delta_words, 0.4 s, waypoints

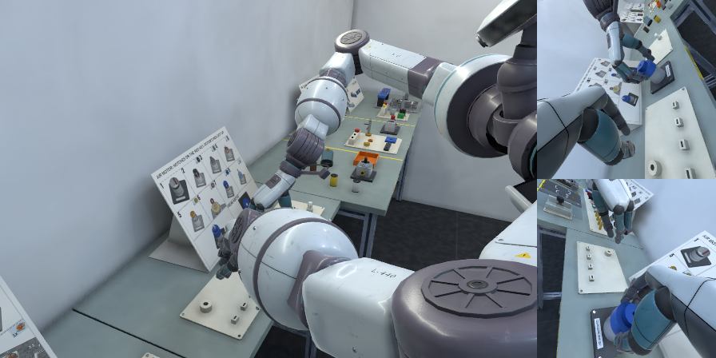R 16 604 920, 1 100 0, -88 0 -47, 53, tips 20 20 153, 35 92 155, 9 95 155. L -91 568 715, -45 88 15, 3 18 -98, 4, tips 22 -40 153, 24 -76 155, 8 -54 93. Camera 684, 1 44 90, 100 -2 0

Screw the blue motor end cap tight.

R left 1 up 1 away 1 cw 13 close 15t504524496i498488498m499486497 L right 0 open 1t500500500i500501500m500500500
